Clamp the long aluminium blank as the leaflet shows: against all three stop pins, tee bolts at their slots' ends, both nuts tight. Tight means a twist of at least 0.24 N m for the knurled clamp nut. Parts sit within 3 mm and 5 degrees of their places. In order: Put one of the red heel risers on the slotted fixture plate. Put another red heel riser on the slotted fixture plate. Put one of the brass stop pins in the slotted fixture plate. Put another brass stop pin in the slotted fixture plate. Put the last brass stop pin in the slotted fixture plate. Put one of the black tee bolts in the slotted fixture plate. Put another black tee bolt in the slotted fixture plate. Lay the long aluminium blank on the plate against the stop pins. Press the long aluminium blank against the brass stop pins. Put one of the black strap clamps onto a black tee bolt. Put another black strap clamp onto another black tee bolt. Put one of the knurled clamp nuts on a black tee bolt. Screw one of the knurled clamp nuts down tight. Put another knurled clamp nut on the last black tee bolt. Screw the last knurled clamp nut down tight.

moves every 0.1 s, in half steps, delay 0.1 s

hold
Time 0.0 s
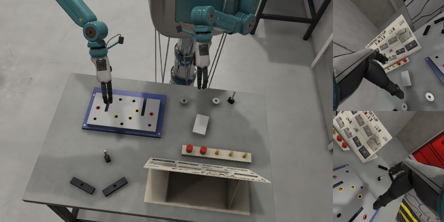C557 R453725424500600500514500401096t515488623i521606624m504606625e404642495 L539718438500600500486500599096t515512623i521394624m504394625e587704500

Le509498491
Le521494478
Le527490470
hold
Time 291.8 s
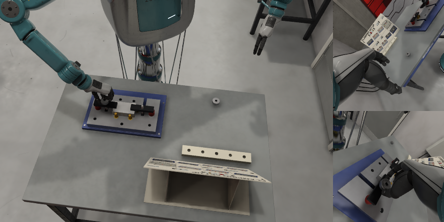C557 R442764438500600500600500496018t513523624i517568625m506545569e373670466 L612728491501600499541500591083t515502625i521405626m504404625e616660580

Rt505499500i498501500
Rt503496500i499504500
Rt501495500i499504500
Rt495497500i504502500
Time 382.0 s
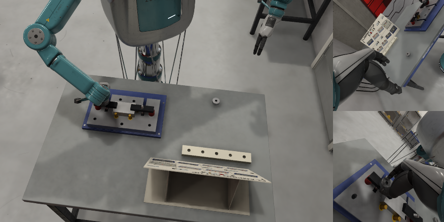C557 R442766438500600500491500600016t520526624i515570625m507544563e395688449 L612728491501600499541500591083t515502625i521405626m504404625e616660580

R499500502500452500500t496514496m500501499
R500500500500452500500
R500498500500456500500
R502498501500460500500
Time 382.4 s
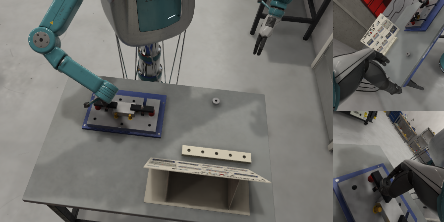C557 R442766438501600500459500591016t519526624i515570625m507545562e399689447 L612728491501600499541500591083t515502625i521405626m504404625e616660580

R502500501499466502500
R502500501499474502500t495514496i503485496
R502500501500486500500
hold
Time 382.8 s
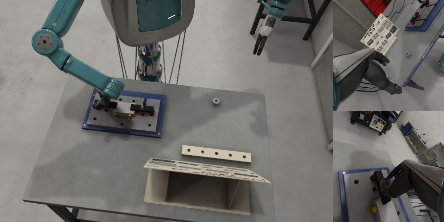C557 R442766438500600500446500584017t517526624i516570625m507545562e401690446 L612728491501600499541500591083t515502625i521405626m504404625e616660580

R502500501500498500500
hold
hold
R500500500
R498500499
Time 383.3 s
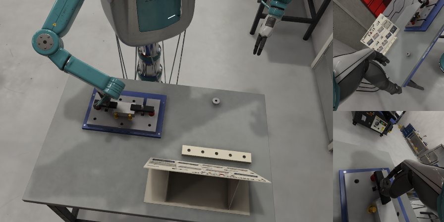C557 R442766438500600500445500584017t516526624i516570625m507545562e401690446 L612728491501600499541500591083t515502625i521405626m504404625e616660580

hold
R500500497
hold
R500500497
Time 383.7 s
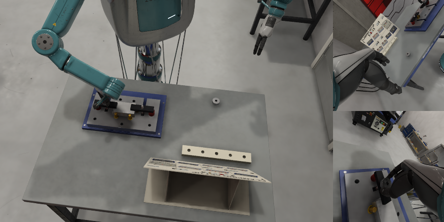C557 R442766438500600500445500584017t515526624i516570625m507545562e401690446 L612728491501600499541500591083t515502625i521405626m504404625e616660580

R500500497
R500500497
R499500494
Rt501514497
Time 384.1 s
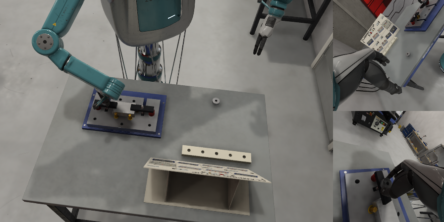C557 R442766438500600500445500584016t514526624i516570625m507545562e401690446 L612728491501600499541500591083t515502625i521405626m504404625e616660580

hold
R499500494
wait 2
R498500496500492500500t503513497i501483496
R498500496500484500500
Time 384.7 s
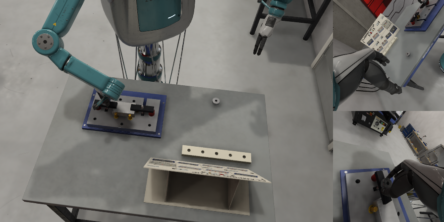C557 R442766437500600500445500583016t514527624i516571625m507545562e402690446 L612728491501600499541500591083t515502625i521405626m504404625e616660580

R500500497499474502500
R500500497499466502500
R500500497500460500500
R498500496500458500500e509488487
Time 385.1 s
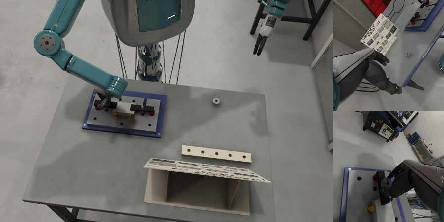C557 R442766437500600500426500568016t515527624i514571625m507545562e403690445 L612728491501600499541500591083t515502625i521405626m504404625e616660580

R498500496498456499500e511478481
R498500496498456499500e511476478
R498500496500458500500
R498500496499460502500e509486487
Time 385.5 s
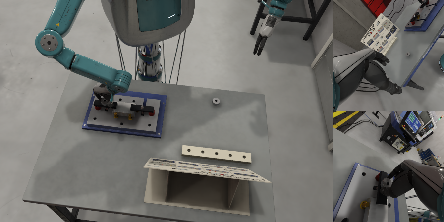C557 R442766437501600500411501545016t515526624i514571625m507545562e405687441 L612728491501600499541500591083t515502625i521405626m504404625e616660580

R498500499499464502500e510482485
R498500499500466500500e510480485
R498500499500470500500e509480487
R498500499500476500500
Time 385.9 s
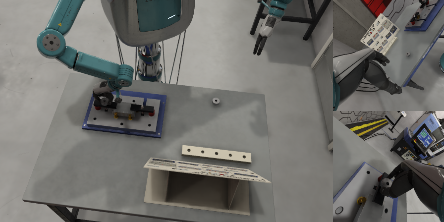C557 R442766437500600500402500521016t516526624i514570625m507545562e407683438 L612728491501600499541500591083t515502625i521405626m504404625e616660580

R498500499500486500500e506490492
Rt500515496
hold
hold
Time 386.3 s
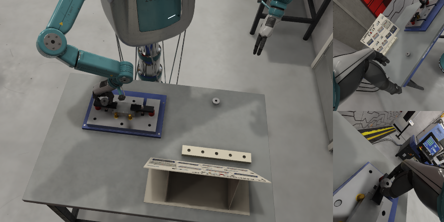C557 R442766437500600500401500512017t516526624i515570625m507545562e408681437 L612728491501600499541500591083t515502625i521405626m504404625e616660580

Rt500517495i503482495
Rt500522493i504478493
R498500499500506500500
R498500499500512500500i504478493
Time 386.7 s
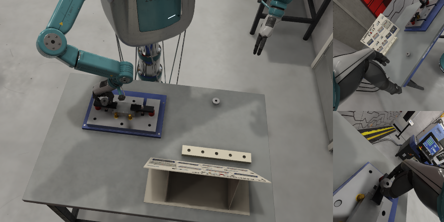C557 R442766437500600500401500515016t514526624i515569625m507545562e408681437 L612728491501600499541500591083t515502625i521405626m504404625e616660580

R498500499500520500500
R498500499500526500500
R500500500500530500500
R499500502502532501500t505522493
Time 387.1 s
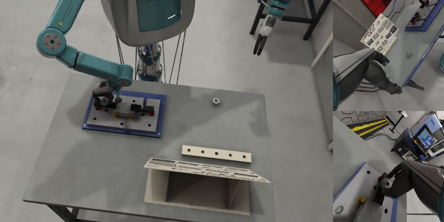C557 R442766437500600500405500531016t512526624i517569625m507545562e408682438 L612728491501600499541500591083t515502625i521405626m504404625e616660580

R499500502500532500500
R499500502500534500500
R500500500500534500500
R500500500500534500500
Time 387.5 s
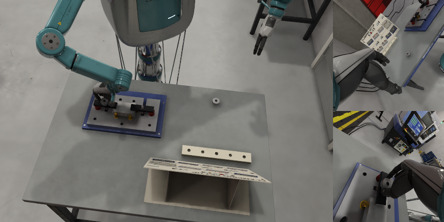C557 R442766437500600500417500556016t513526624i517569625m507545562e407682438 L612728491501600499541500591083t515502625i521405626m504404625e616660580

R500500500500532500500t506522493i501478493
R500500500500532500500
R498500499500534500500
R498500499500534500500
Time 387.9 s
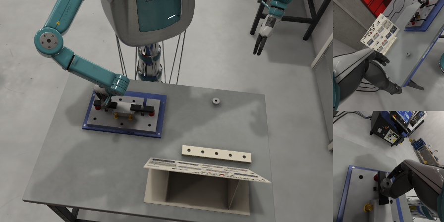C557 R442766437500600500430500572016t515526624i515569625m507545562e405682439 L612728491501600499541500591083t515502625i521405626m504404625e616660580

R501500498500534500500
R501500498500532500500
R501498498500530500500
R501498498498530499500
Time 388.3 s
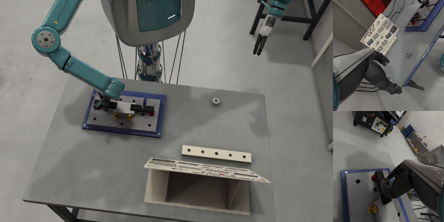C557 R442766437499600500449500586016t515526624i514570625m507545562e403682440 L612728491501600499541500591083t515502625i521405626m504404625e616660580

R501498498498530499500
R501500498500528500500
R501500498500528500500
R501498498500528500500
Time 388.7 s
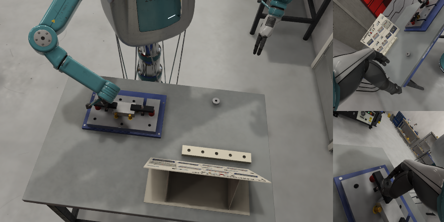C557 R442766437499600500468500595016t515526624i515570625m507545562e401682442 L612728491501600499541500591083t515502625i521405626m504404625e616660580

R501500498498528499500
R501500498498526499500
R501500498500524500500e490490503
R501500498500522500500
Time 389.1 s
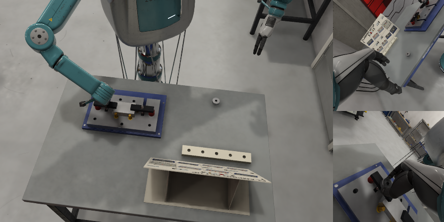C557 R441766437499600500486500599016t514526624i515570625m507545562e398681443 L612728491501600499541500591083t515502625i521405626m504404625e616660580

R501500498500520500500
R501500498498520499500
R501500498498522499500
R501500498498522499500
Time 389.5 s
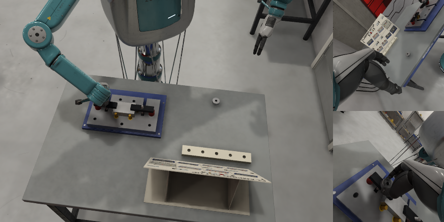C557 R441766437499600500501500600016t514526624i515570625m507545562e396680444 L612728491501600499541500591083t515502625i521405626m504404625e616660580

R501500498500516500500
R501500498500510500500
R501500498500508500500
R503500500498508499500
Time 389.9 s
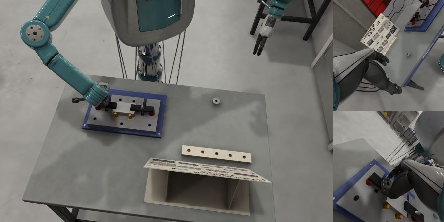C557 R441766438499600500510500599016t513526624i515570625m507545562e395680445 L612728491501600499541500591083t515502625i521405626m504404625e616660580

R503500500498508499500t507522494
R503498500498508499500
R504500498500508500500
R504500498501508498500
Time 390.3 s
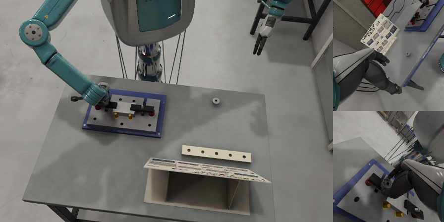C557 R441766438499600500516500599016t513526624i515570625m507545562e394679445 L612728491501600499541500591083t515502625i521405626m504404625e616660580

R504500498500508497500
R502500497498508499500
R504500498500508500500
R504500498500508500500
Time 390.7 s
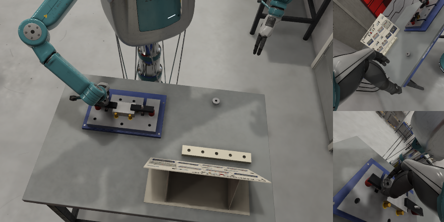C557 R441766438499600500521500598016t515526624i515570625m507545562e393679446 L612728491501600499541500591083t515502625i521405626m504404625e616660580

R504500498498508499500
R504500498498508499500
R504500498498508499500
R505500496500508500500
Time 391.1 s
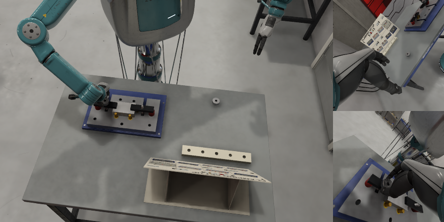C557 R441766438499600500526501597015t515527624i515569625m507545562e392679447 L612728491501600499541500591083t515502625i521405626m504404625e616660580

R505500496500508500500
R507500497498508499500
R505500496498512499500
R505500496500518497500
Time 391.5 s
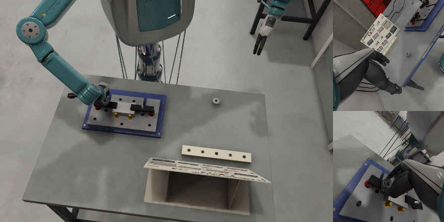C557 R441766438498600500531501595015t515527624i516569625m507545562e391678447 L612728491501600499541500591083t515502625i521405626m504404625e616660580

R505500496500522497500t507521493
R505500496498522499500
R508500496498522499500
R509500494498522499500
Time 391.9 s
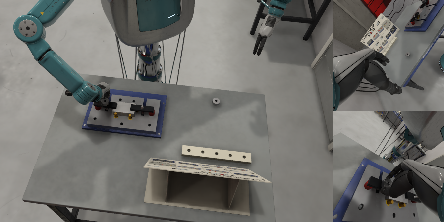C557 R441766438499600500545500589015t516527624i516569625m507545562e389677449 L612728491501600499541500591083t515502625i521405626m504404625e616660580

R506500495498518499500
R506500495498512499500
R506500495498510499500
R507498493498510499500
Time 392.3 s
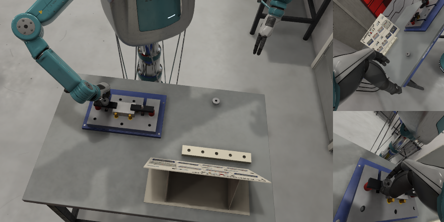C557 R441766438498600500553501585015t516527624i516569625m507545562e387677450 L612728491501600499541500591083t515502625i521405626m504404625e616660580

R507498493498510499500
R507498493498508499500
R507500493498508499500
R507500493498510499500
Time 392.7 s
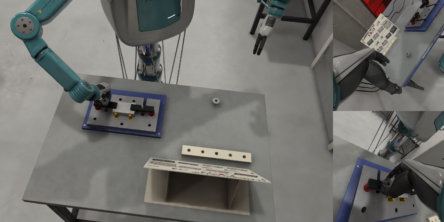C557 R441766438498600501557500582015t516527624i516569625m507545562e386676450 L612728491501600499541500591083t515502625i521405626m504404625e616660580

R507498493498510499500
R507498493498508499500
R507500493498508499500
R507500493497510498500
